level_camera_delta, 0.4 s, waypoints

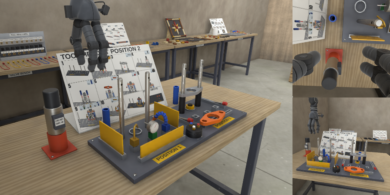R -172 141 664, 1 100 0, 66 -1 -75, 70, tips 0 -47 176, 15 45 178, -15 45 178. Base. Camera 1213, 0 36 93, 100 0 0

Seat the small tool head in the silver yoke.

R395544448500499501501i500501500m500501500 B500500500
